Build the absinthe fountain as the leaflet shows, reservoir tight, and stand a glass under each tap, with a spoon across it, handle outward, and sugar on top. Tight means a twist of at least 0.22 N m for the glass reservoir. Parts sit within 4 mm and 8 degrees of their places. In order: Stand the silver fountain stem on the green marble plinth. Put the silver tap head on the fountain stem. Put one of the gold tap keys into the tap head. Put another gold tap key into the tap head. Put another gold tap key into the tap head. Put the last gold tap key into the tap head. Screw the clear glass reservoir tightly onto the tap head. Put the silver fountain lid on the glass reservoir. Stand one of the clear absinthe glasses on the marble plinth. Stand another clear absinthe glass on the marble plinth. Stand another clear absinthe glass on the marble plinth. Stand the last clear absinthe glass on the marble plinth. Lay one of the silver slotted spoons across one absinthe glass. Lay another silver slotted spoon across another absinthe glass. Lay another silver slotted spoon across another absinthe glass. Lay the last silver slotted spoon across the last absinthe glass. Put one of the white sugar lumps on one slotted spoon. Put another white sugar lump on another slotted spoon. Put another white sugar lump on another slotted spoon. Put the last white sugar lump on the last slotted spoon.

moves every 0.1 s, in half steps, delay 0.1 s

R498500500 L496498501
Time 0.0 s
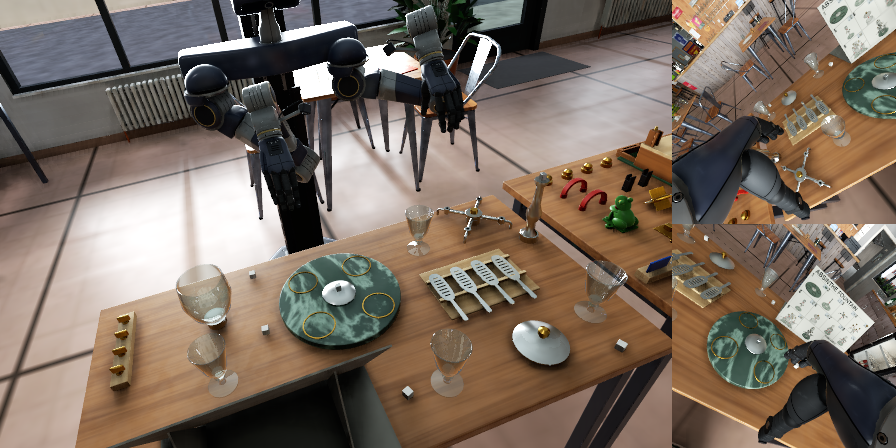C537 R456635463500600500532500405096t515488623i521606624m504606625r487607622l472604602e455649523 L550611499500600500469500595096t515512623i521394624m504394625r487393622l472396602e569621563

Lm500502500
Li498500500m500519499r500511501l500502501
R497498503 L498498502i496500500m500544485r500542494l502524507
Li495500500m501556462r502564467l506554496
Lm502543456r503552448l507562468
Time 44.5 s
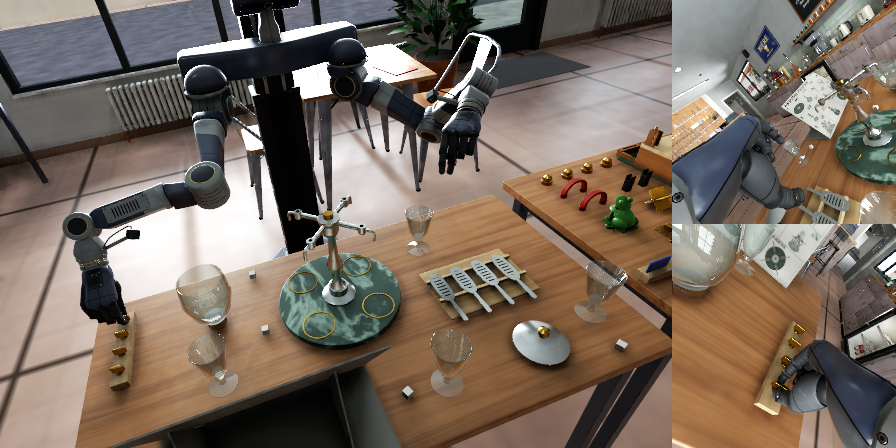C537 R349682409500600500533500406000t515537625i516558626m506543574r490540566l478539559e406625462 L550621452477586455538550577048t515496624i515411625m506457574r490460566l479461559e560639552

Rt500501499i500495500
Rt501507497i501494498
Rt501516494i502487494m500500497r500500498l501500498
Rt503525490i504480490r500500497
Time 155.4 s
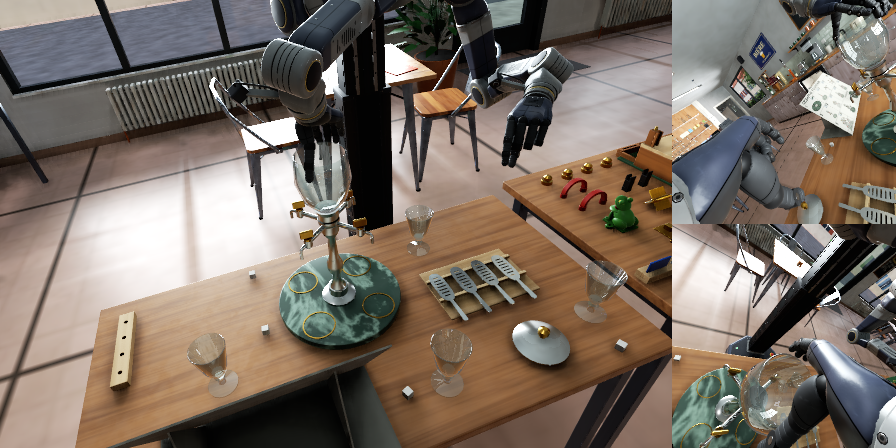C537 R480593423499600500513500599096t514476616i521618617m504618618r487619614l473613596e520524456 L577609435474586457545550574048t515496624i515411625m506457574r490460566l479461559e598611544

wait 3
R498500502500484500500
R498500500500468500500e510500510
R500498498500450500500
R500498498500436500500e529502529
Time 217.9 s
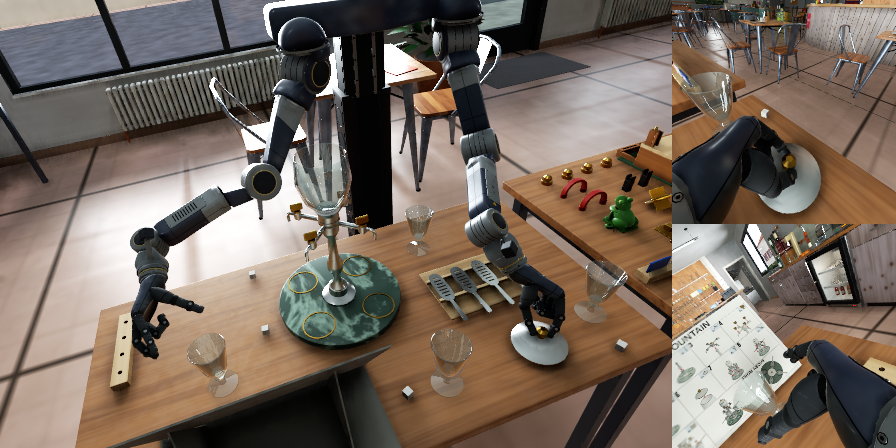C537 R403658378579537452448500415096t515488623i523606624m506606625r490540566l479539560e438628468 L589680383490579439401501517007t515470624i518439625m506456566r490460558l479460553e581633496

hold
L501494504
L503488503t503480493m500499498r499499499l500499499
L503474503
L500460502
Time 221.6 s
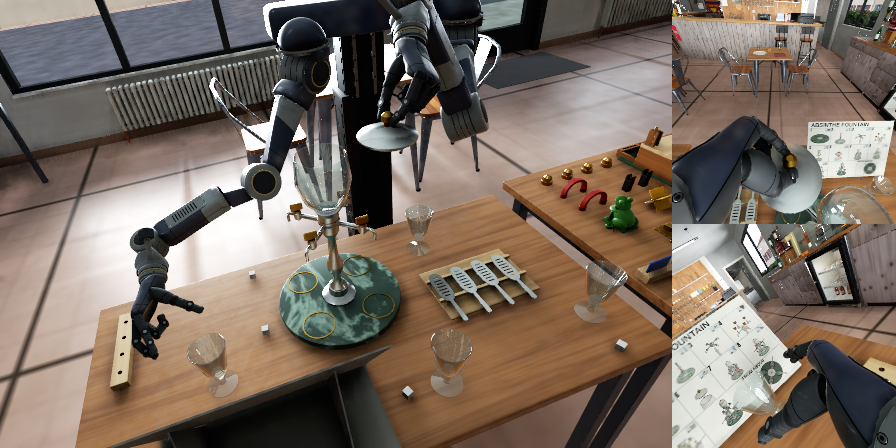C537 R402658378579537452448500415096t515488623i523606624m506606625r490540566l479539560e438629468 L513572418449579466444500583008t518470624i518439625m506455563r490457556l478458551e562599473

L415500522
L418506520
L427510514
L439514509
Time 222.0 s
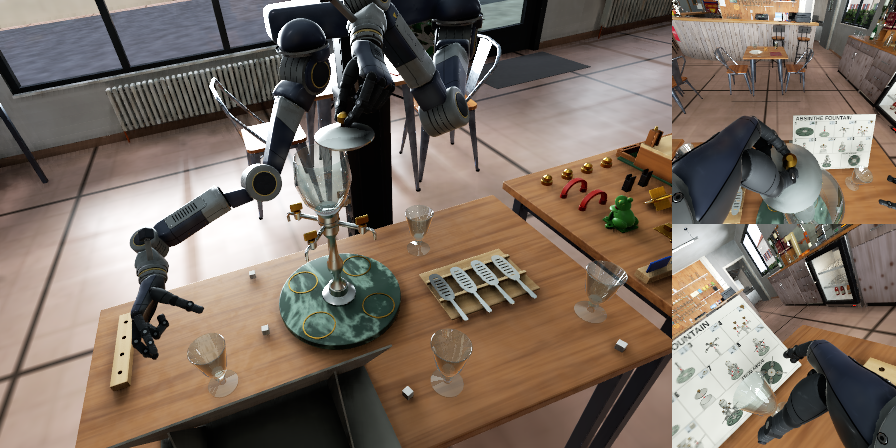C537 R402658378579537452448500415096t515488623i523606624m506606625r490540566l479539560e438629468 L494573422449579466445500583008t518470624i518439625m506455563r490457556l478458551e550596474

L456514505
L476512503
L490508502
L497502503
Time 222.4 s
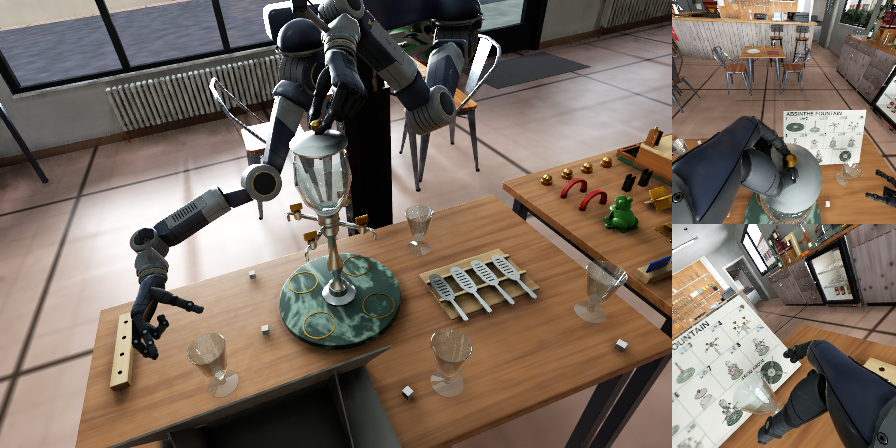C537 R402658378579537452448500415096t515488623i523606624m506606625r490540566l479539560e438629468 L484576423449579466445500583008t518470624i518439625m506455563r490457556l478458551e544596476

hold
hold
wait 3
L505498503
hold
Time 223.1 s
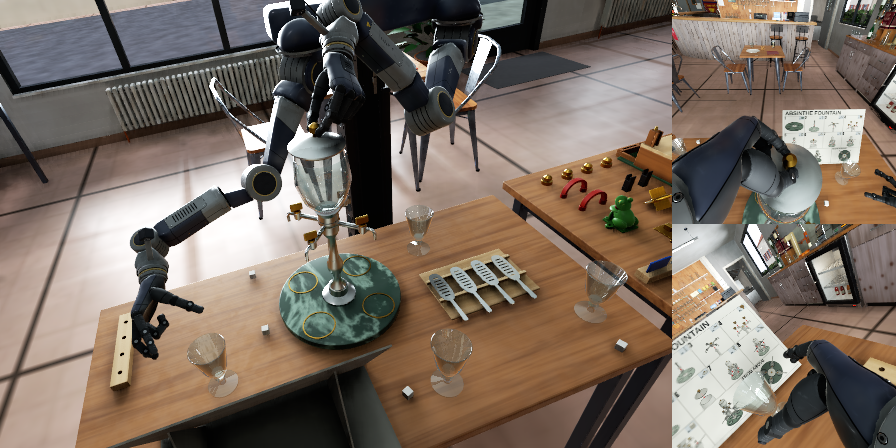C537 R402658378579537452448500415096t515488623i523606624m506606625r490540566l479539560e438629468 L483576423449579466445500583008t518470624i518439625m506455563r490457556l478458551e543596476

Lt503481494i501522491
hold
hold
L498500509499500496500i504520492
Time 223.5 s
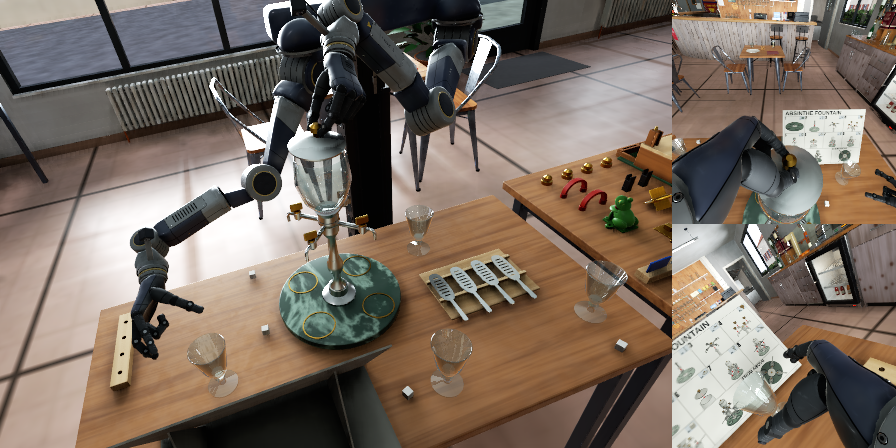C537 R402658378579537452448500415096t515488623i523606624m506606625r490540566l479539560e438629468 L483576423449579466445500583008t519470624i515440625m506455563r490457556l478458551e544596476

L497502513499500494500
L498504511
L501506506
L501508504
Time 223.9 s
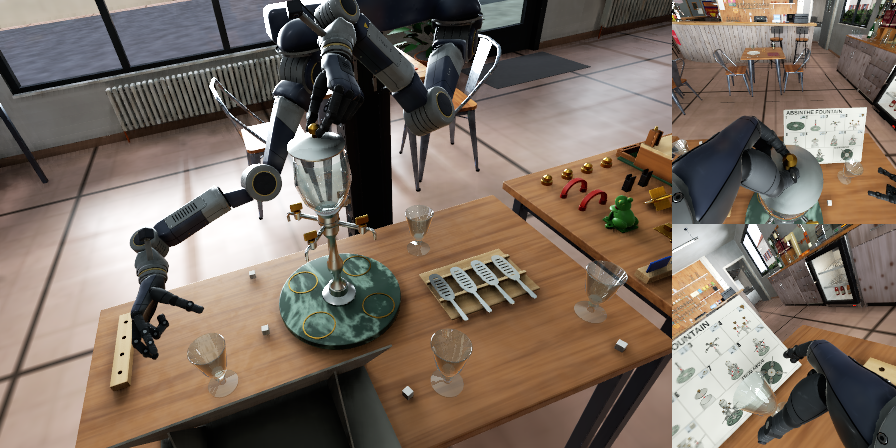C537 R402658378579537452448500415096t515488623i523606624m506606625r490540566l479539560e438629468 L483578424451580466445502583008t519470624i517440625m506455563r490457556l478458551e543596477

L500510502t500480494i503521492
L500510502
L503506503
L503504503
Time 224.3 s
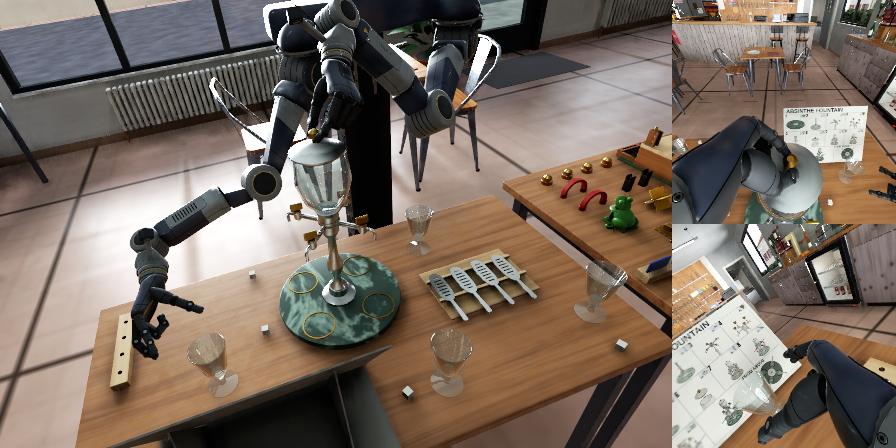C537 R402658378579537452448500415096t515488623i523606624m506606625r490540566l479539560e438629468 L483580424451580466445502583009t518470624i519440626m506455563r490457556l478458551e543598477

L503504503
Li500522490
L501502504
hold
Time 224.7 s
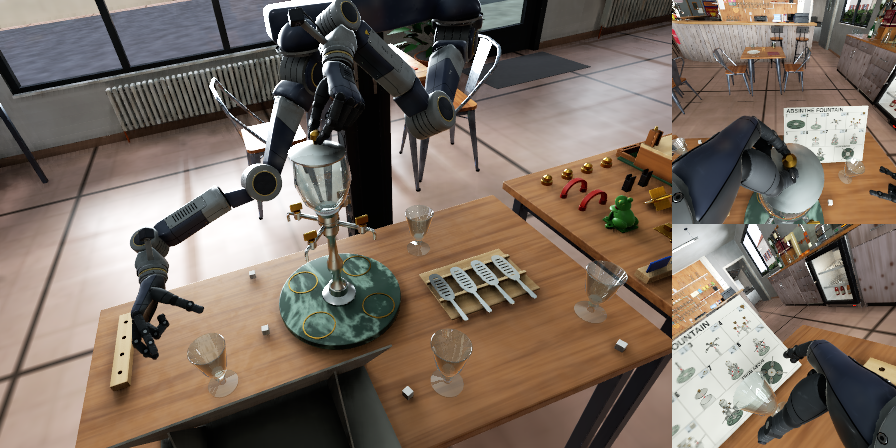C537 R403658378579537452448500415096t515488623i523606624m506606625r490540566l479539560e438629468 L483581424451580465445502583008t518470624i516440625m506455563r490457556l478458551e544599477

L501500504500500498500i504520492
hold
hold
L500500502
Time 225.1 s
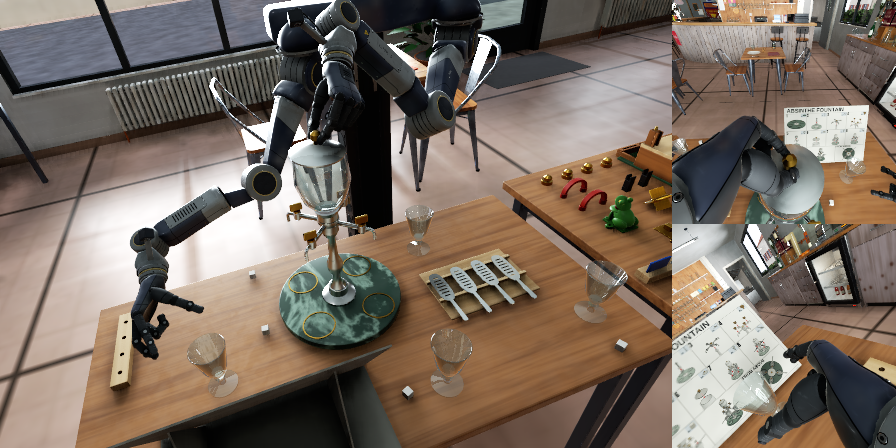C537 R402658378579537452448500415096t515488623i523606624m506606625r490540566l479539560e438629468 L483581424451580465445502583008t519470624i517440625m506455563r490457556l478458551e544599477

L500502502
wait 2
Lt499485495i501516494
Lt500495499i500506499
Lt500501500i500499500
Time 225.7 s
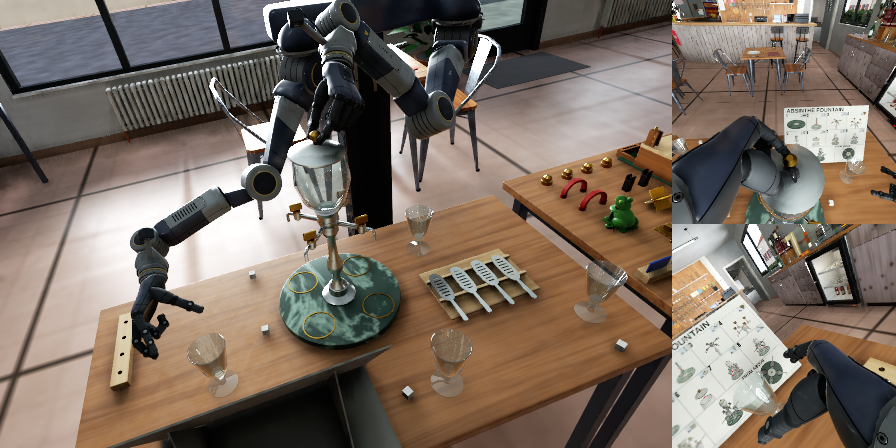C537 R402658378579537452448500415096t515488623i523606624m506606625r490540566l479539560e438629468 L483581424451580465445502583009t519470624i517440625m506455563r490457556l478458551e544599477

Lt500502500i500498500
Lt500504500i501497499
Lt500504500i501497500
Lt498511500i500487500m500501505r500502504l501502502
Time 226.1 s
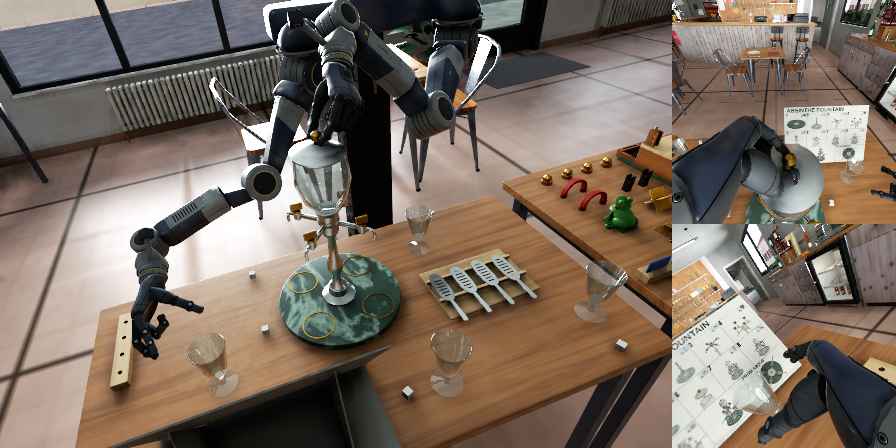C537 R402658378579537452448500415096t515488623i523606624m506606625r490540566l479539560e438629468 L483581424452580465445502583012t519473624i517436626m506455563r490457556l478458551e544599477

L501498504t497512500i498483500m500502507r500501503l500501503
Li498487500m500502507r500502507l501502506
Lt498505500i498495500m500500506r500500504l500501505
Li499500500m500500505r500501503l500501502
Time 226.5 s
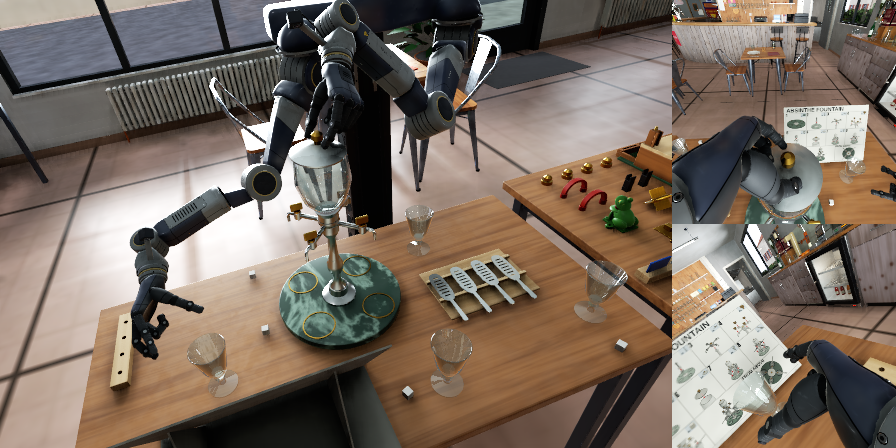C537 R402658378579537452448500415096t515488623i523606624m506606625r490540566l479539560e438629468 L483581424452580465445503583029t517483625i517422626m506456568r490458559l478459553e544599477

Lt499500500r500500502l500500502
Lr500500502
Lr500500502
Lr500500502l500500502
hold
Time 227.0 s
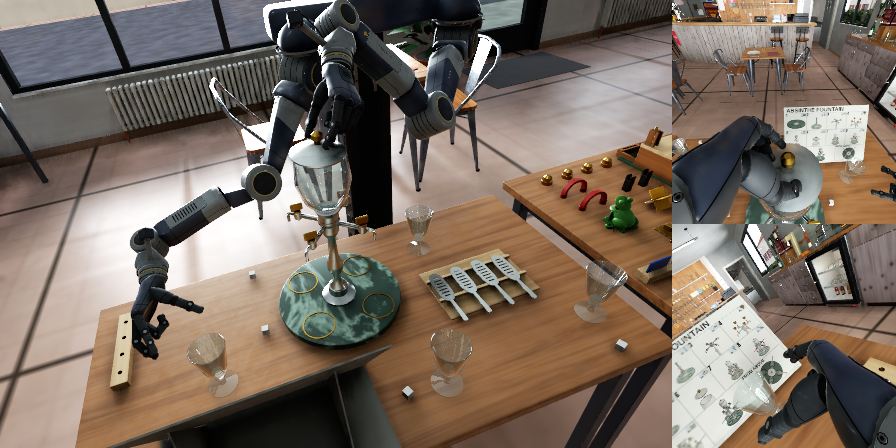C537 R402658378579537452448500415096t515488623i523606624m506606625r490540566l479539560e438629468 L483581424452580465445502583032t516486625i515421626m506457574r490459565l478461559e544599477

Lr500501501
Lr500501501
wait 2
L502496502t500495500i500505500
hold
L500496502i500506500
Lt500496500i500506500
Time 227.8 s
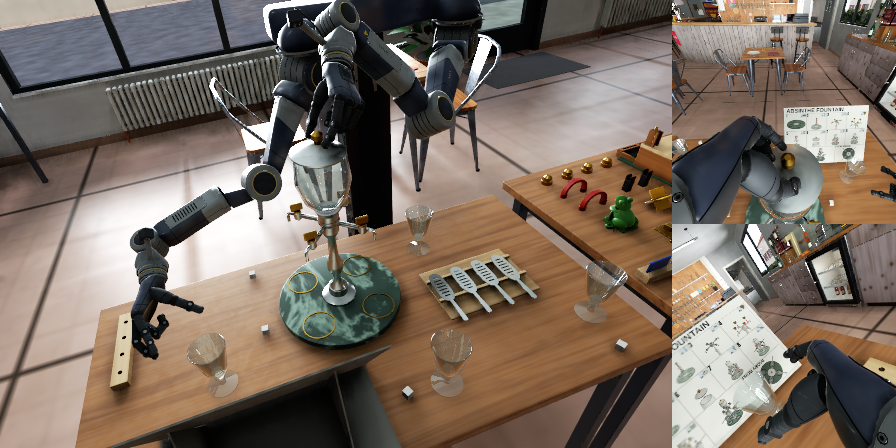C537 R402658378579537452448500415096t515488623i523606624m506606625r490540566l479539560e438629468 L483581423452580465445502583026t516482625i515425626m506457574r490460566l478461560e544599477

Lt500496500i500506500
L503498503t499496500i499506500
Lt499495500i499506500
Lt499495500i500507500
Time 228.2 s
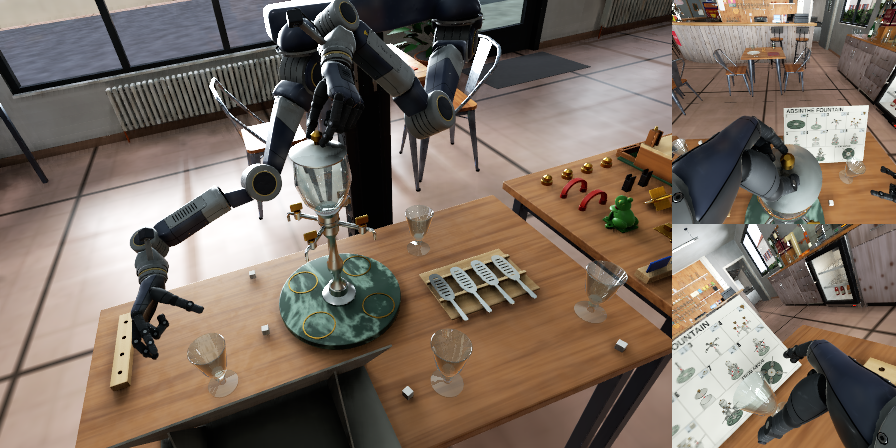C537 R402658378579537452448500415096t515488623i523606624m506606625r490540566l479539560e438629468 L483581423452580465445503583019t515478625i515431626m506457574r490460566l478461560e544599477

Lt500495500i501507500
Lt500495500i501507500
Lt500495500i500502500
Lt500495499i500501499
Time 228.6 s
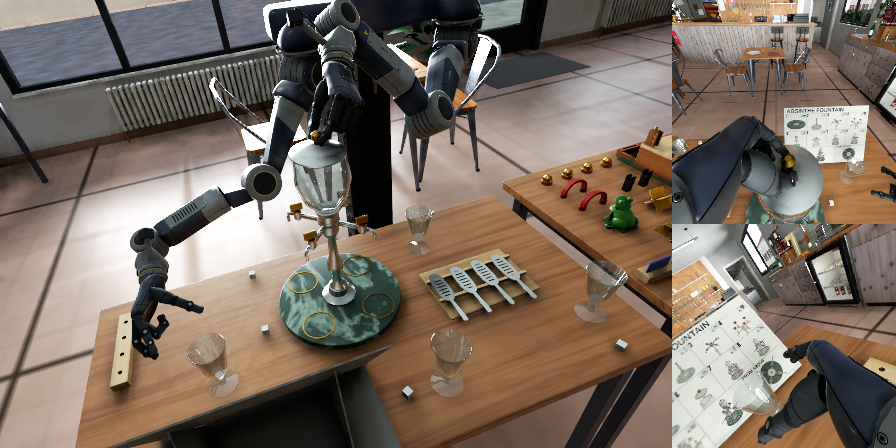C537 R402658378579537452448500415096t515488623i523606624m506606625r490540566l479539560e438629468 L483581423452580465445502583010t515472625i515438626m506457574r490460566l478461560e544599477

Li501508498r500500499e505496497
L503498503t501492497i502514496m500500497r500500497l501500498
L507498503t501488497i503518495
Lt501487496i502515495m500500497r500500497l501500497
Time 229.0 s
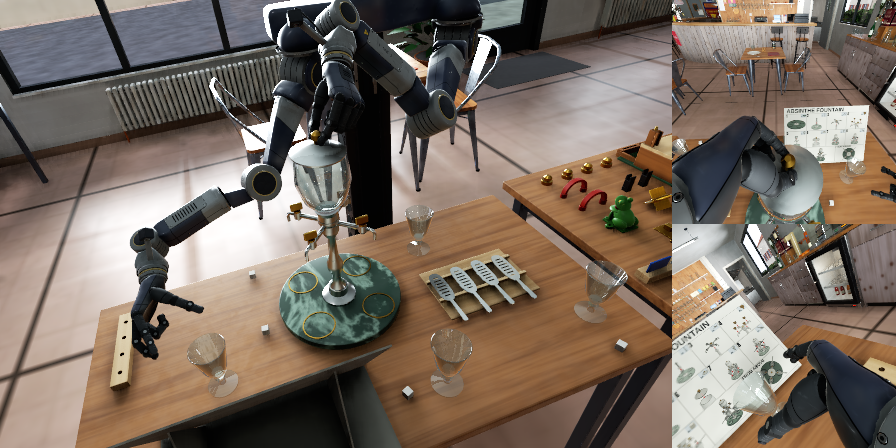C537 R402658378579537452448500415096t515488623i523606624m506606625r490540566l479539560e438629468 L483581423452580465445503583009t515472624i515439626m506457573r490460564l479461559e545598477

L505498503m500500497r500500497
L503500503t502486496m500500497r500500497l501500498
L503502503m500500497r500500497l500500498
L501502504
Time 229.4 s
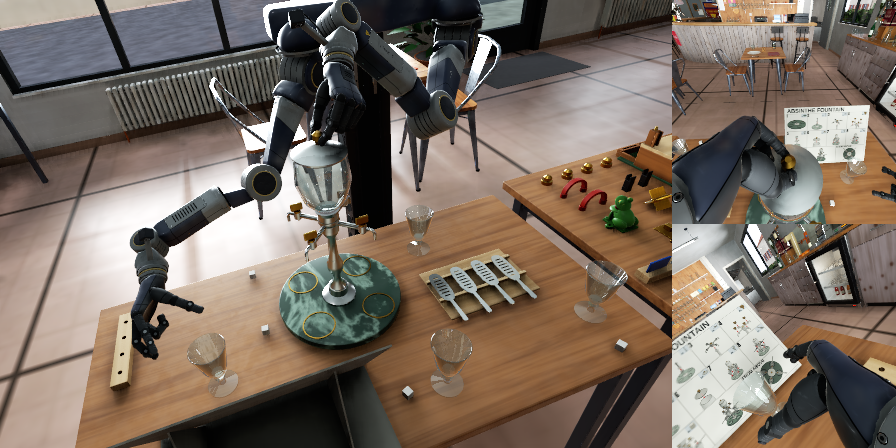C537 R402658378579537452448500415096t515488623i523606624m506606625r490540566l479539560e438629468 L483581423452580465445502583009t515472624i516440626m507456569r490460561l479461556e545599477

L501502504m500500497r500499497l500500498
hold
Lm500500497r500499498l500499498
hold
Lm500500497r500499498l500499498
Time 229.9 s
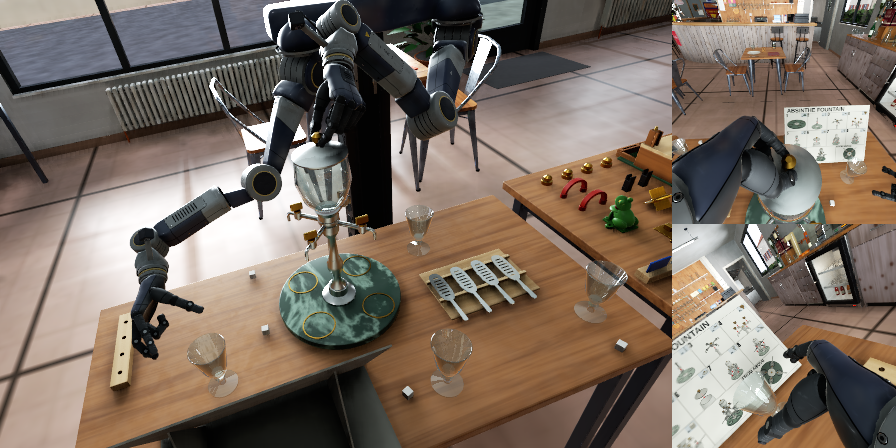C537 R402658378579537452448500415096t515488623i523606624m506606625r490540566l479539560e438629468 L483582423452580465445503583009t515472624i516440626m507456565r490459558l479460553e545599477

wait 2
Lt501492498i501507498m500499500
Lt500499500i500501500m500500501r500500501l500500501
L503496503t500501500i500499500
Lt500503500i500498500
Lt500504500i499497500
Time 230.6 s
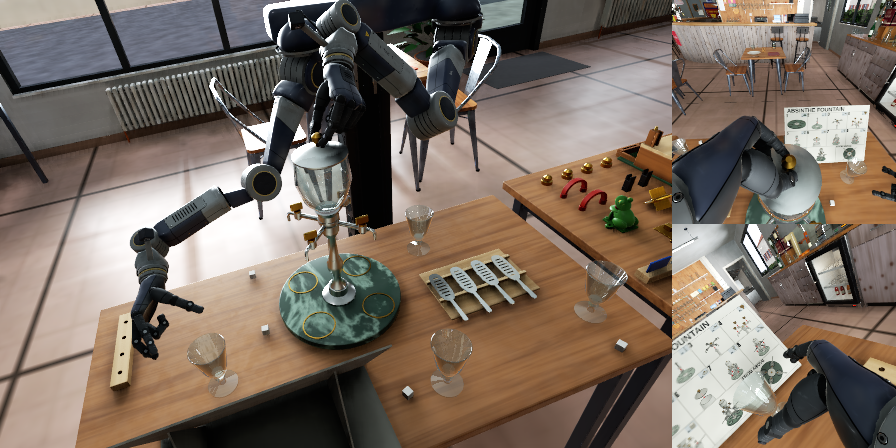C537 R402658378579537452448500415096t515488623i523606624m506606625r490540566l479539560e438629468 L483582423452580465445503583011t515473625i515438626m507456564r491459557l478459552e545599477

Lt500507500i499491499m500500502r500501502l500501501
L501498504t501514500i500483499m500500504r500500503l501501504
Lt500510500r500501503
Lt500506500m499500506l500500503
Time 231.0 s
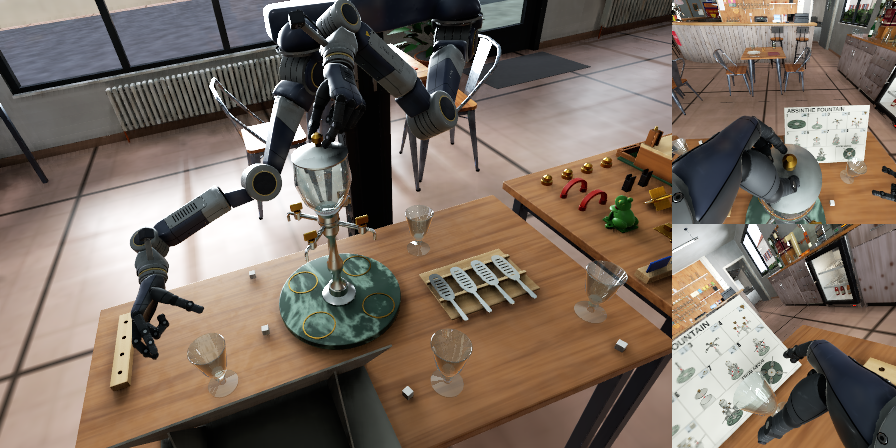C537 R402658378579537452448500415096t515488623i523606624m506606625r490540566l479539560e438629468 L484581424452580465445502583022t515480625i515430625m507456566r491459559l478460554e545599477

Lm499500506r499500502l500500503
Lm500500505r499500502l500500502
Lm500500503r500500502
Lr500500502l500500501
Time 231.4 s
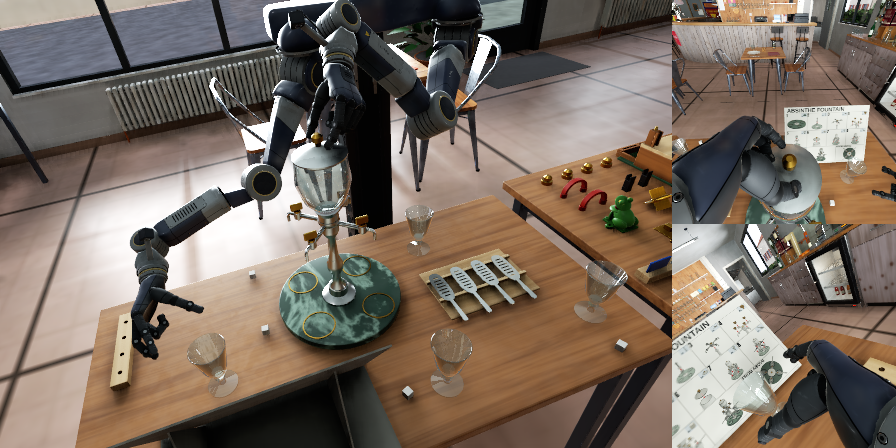C537 R402658378579537452448500415096t515488623i523606624m506606625r490540566l479539560e438629468 L483581423451580465445502583033t515486625i515420625m506456574r490460563l479460558e545599477

Lr500500502
Lr500500502
Lr500500502l501501501
Lr500500502
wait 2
R502498502 L505492505
R504500501 L510484510
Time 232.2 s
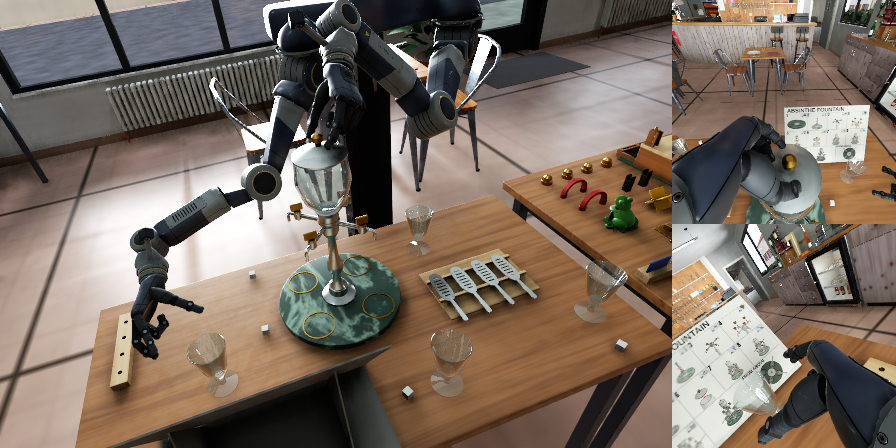C537 R402658378579537452448500415096t515488623i523606624m506606625r490540566l479539560e438629468 L483581424452580465445502583033t515486625i515420625m506456574r490460566l479461560e545599477

R508502500 L520470516
R512504499 L529460520
R514504497 L537462521498502502500
R513504495 L544472515497502505500
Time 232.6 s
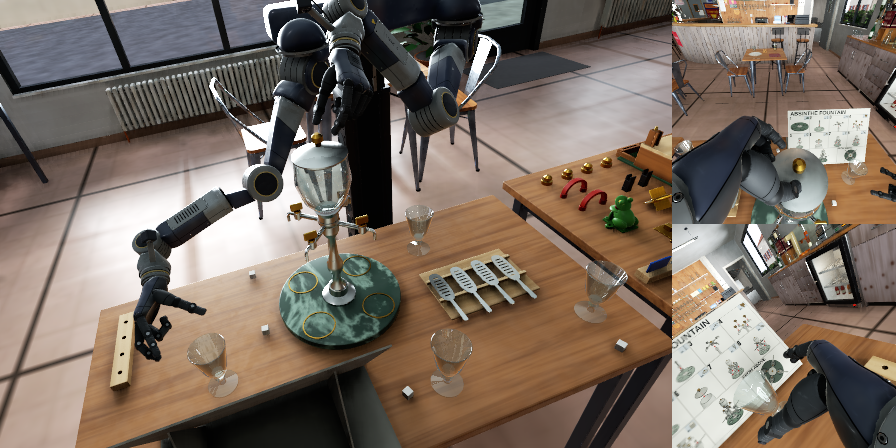C537 R404660377579537452448500415096t515488623i523606624m506606625r490540566l479539560e439629468 L488575426451580465445503583033t515486625i515420625m506456574r490460566l479461560e546596476

R513506495 L557490506497502507500
R513506495 L566508500496502509500
R511506496 L575524496494504509500
R512504497 L582530493494504511500e570562512
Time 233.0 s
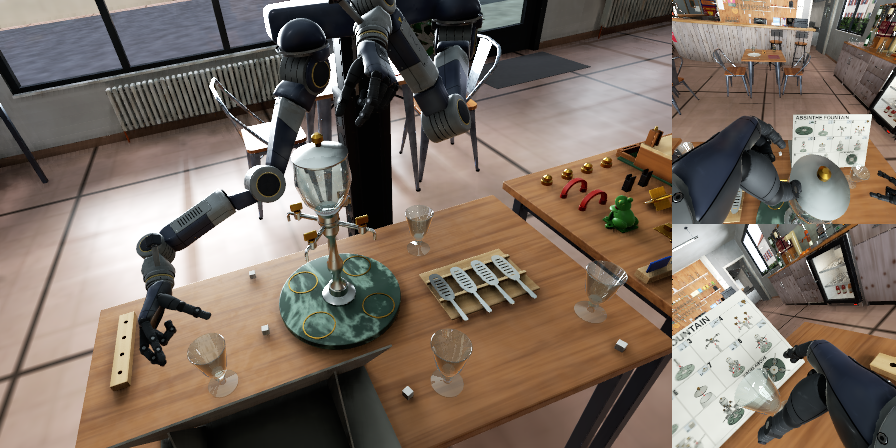C537 R406661376579537452448500415096t515488623i523606624m506606625r490540566l479539560e440630468 L499573427447577464446502584033t515486625i515420625m506456574r490460566l479461560e553601475

R512504497 L588534491495504513500
R514506497 L588534491495504513500
R513504495 L586534492492504512500
R511504496 L584534490492504512500
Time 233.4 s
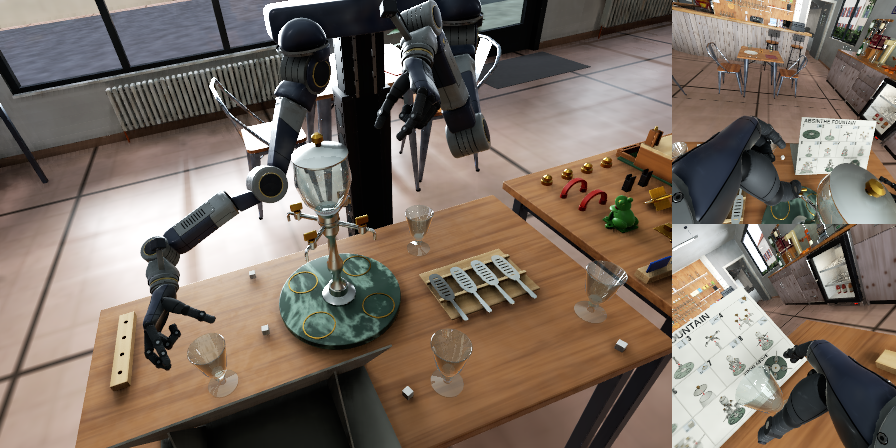C537 R409663375579537452448500415096t515488623i523606624m506606625r490540566l479539560e441630468 L519581424438569462449501586033t515486625i515420625m506456574r490460566l479461560e568615479

R511502496 L584536490495504513500
R512502497 L583538488495504513500
R512502497 L579542489492504512500
R513502495 L573546488492506512500
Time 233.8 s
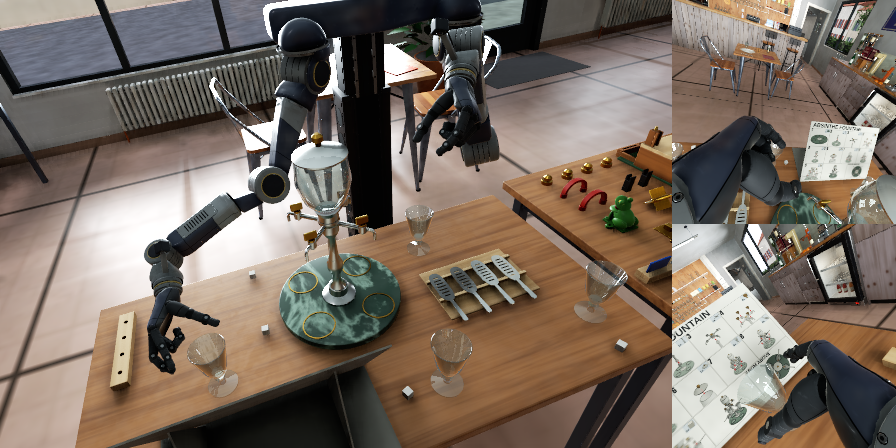C537 R411664373579537452448500415096t515488623i523606624m506606625r490540566l479539560e443631467 L537589421430561462452500588033t515486625i515420625m506456574r490460566l479461560e578628490

R513502495 L565556486494508511500
R514502497 L557566482496508511500
R513500495 L551572481496508511500
R513500495 L549574481496510511500
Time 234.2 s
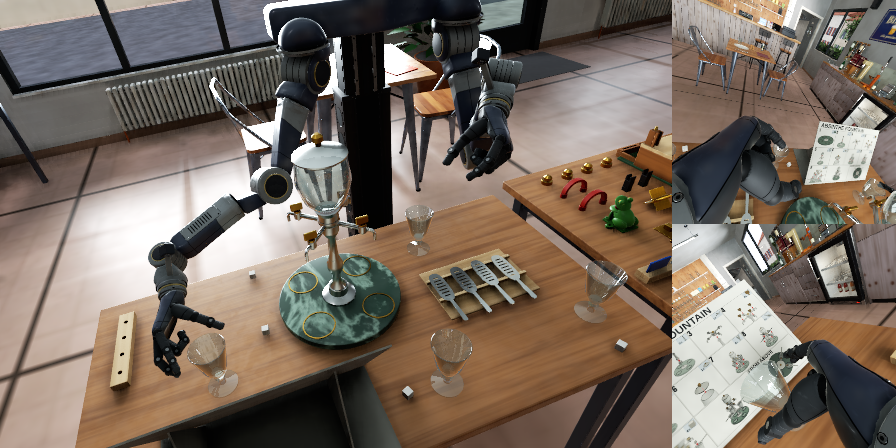C537 R414665372579537452448500415096t515488623i523606624m506606625r490540566l479539560e444631467 L550602417423553464457500590033t515486625i515420625m506456574r490460566l479461560e583639504

R513498495 L549574481496510511500
R515498495 L547574482494510511500
R515498493 L547574482494510509500
R515500493 L545572482496508509500
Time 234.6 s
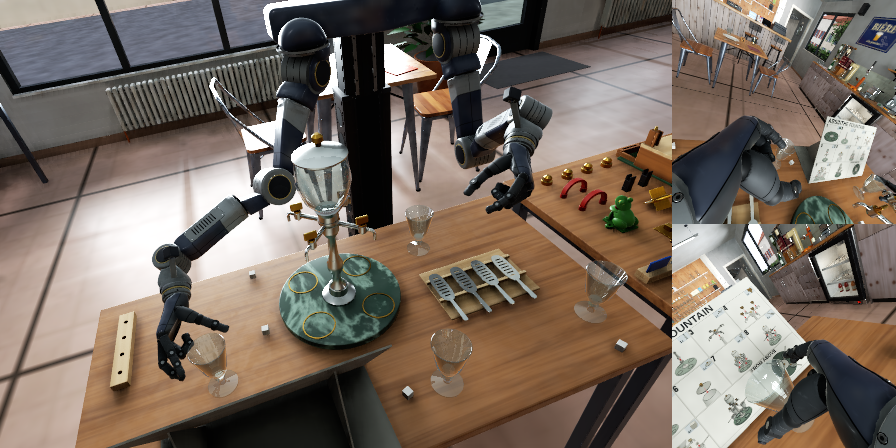C537 R417665370579537452448500415096t515488623i523606624m506606625r490540566l479539560e446632467 L560618413416545469465500594033t515486625i515420625m506456574r490460566l479461560e583644514

R515500495 L547568482496508509500
R513500495 L544564485496508509500
R508500498 L535548491497506507500
R506500501 L520530496499504504500
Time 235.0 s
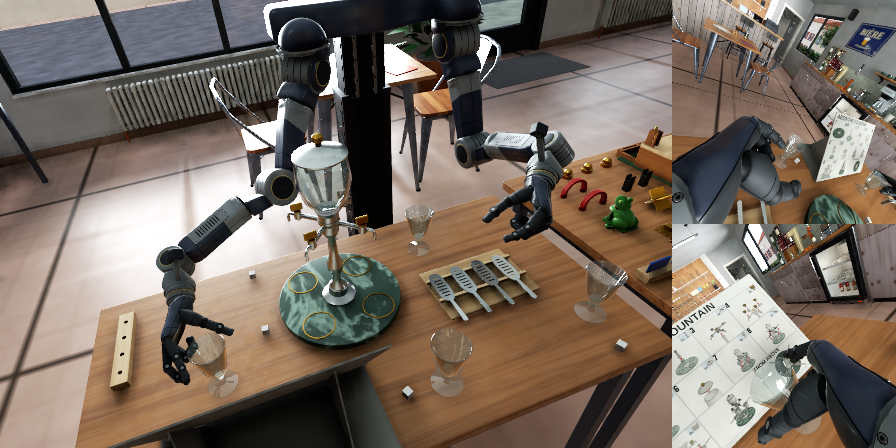C537 R419666368579537452448500415096t515488623i523606624m506606625r490540566l479539560e448632466 L569633409412538473470500596033t515486625i515420625m506456574r490460566l479461560e584645516

L508512500
L502502502
R500496502
hold
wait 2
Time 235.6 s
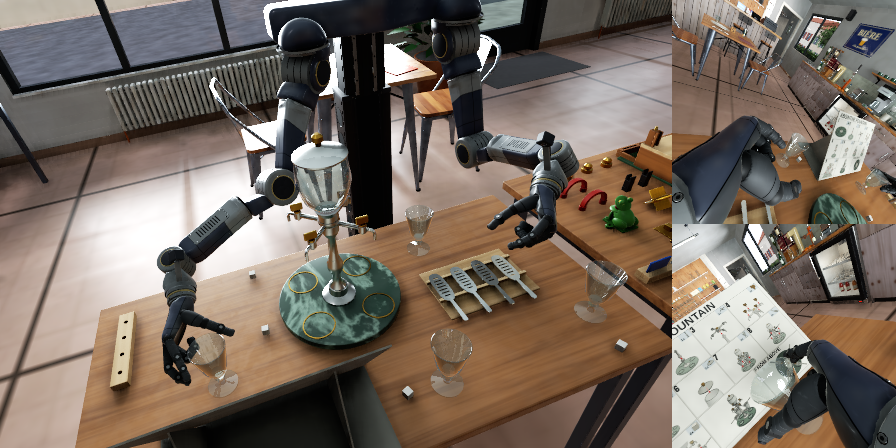C537 R420666368579537452448500415096t515488623i523606624m506606625r490540566l479539560e448632466 L570635408411537474472500596033t515486625i515420625m506456574r490460566l479461560e585645516

hold
hold
L500500502
hold
hold
L500498502
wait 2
Lt500502500i501496501m500500504
Lt500510501i503488502m499496522
Lt500519500i505483501m499473543
Lt500523498i506479498m500448545
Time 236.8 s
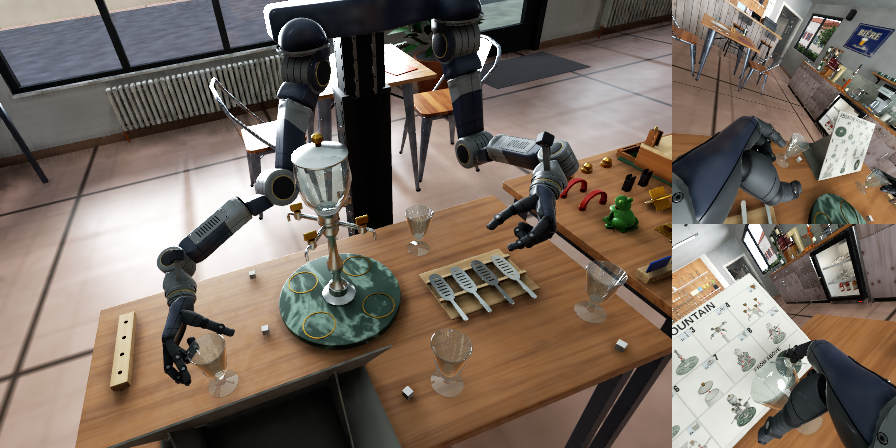C537 R420666368579537452448500415096t515488623i523606624m506606625r490540566l479539560e448632466 L570635408411537474472500596038t515489625i516415626m506457580r490460566l479461560e585645516

Li506485498m501447529
Lm501461509
Lm501481500
hold
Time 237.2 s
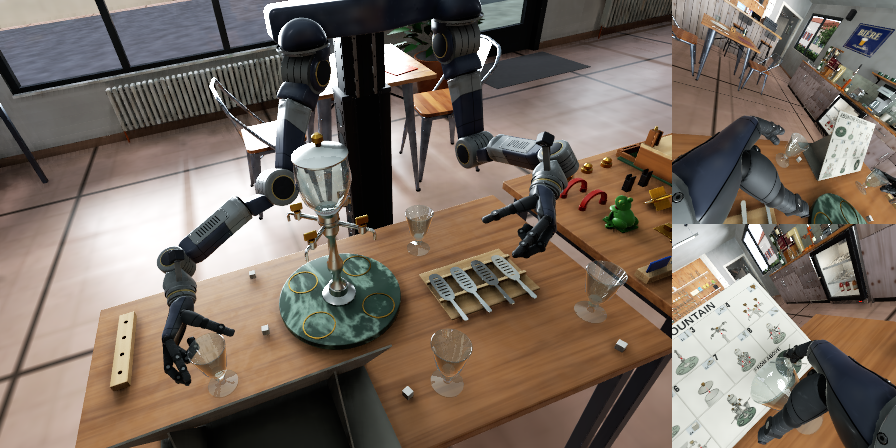C537 R420666368579537452448500415096t515488623i523606624m506606625r490540566l479539560e448632466 L570635408411537474472500596096t514511623i523395625m506402626r490460566l479461560e585645516

hold
hold
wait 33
Rt500505501i500496501m500495500
hold
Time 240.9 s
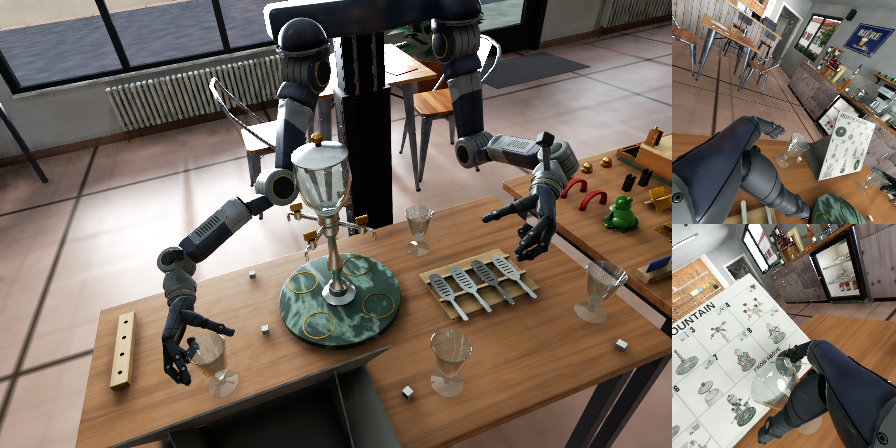C537 R420666368579537452448500415096t515488623i523606624m506606625r490540566l479539560e448632466 L570635408411537474472500596096t515512623i524395625m506394625r490460566l479461560e585645516

Ri500494501m500495500
Rt500507500i500495500m500495500
Ri500495500m500495500
Rt500506500i500496500m500495500
